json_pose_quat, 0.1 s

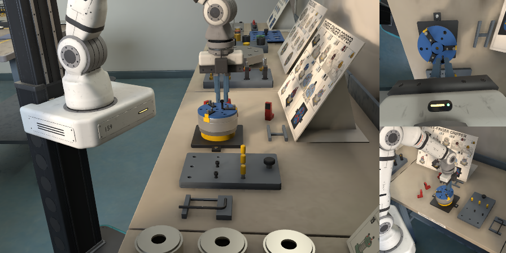R 480 88 128, 0 0 -100, 86 50 0, 9. Base. Camera 981 -771 468, -53 75 -39, 83 56 -5
{"arm": {"position": [0.480, 0.088, 0.128], "rotation": [0.000, -0.498, -0.867, -0.001], "gripper": 0.009}, "base": [0.000, 0.000, 0.000]}

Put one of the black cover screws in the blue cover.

{"arm": {"position": [0.480, 0.088, 0.126], "rotation": [0.001, -0.492, -0.871, -0.002], "gripper": 0.000}}
